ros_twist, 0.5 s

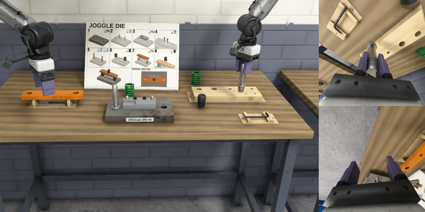R 54 -303 174, -1 0 -100, -96 -26 1, 70. L 55 442 157, 0 0 -100, -93 -36 0, 24. Base. Camera 1181 -300 636, -85 30 -44, 32 95 2

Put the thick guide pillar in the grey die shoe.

right_twist: {linear: {x: 0.000, y: 0.000, z: 0.000}, angular: {x: 0.00, y: 0.00, z: 0.00}}
right_gripper: {position: 0.070}
left_twist: {linear: {x: -0.010, y: -0.236, z: 0.013}, angular: {x: 0.00, y: 0.00, z: 0.00}}
left_gripper: {position: 0.000}
cmd_vel: {linear: {x: 0.000, y: 0.000}, angular: {z: 0.000}}
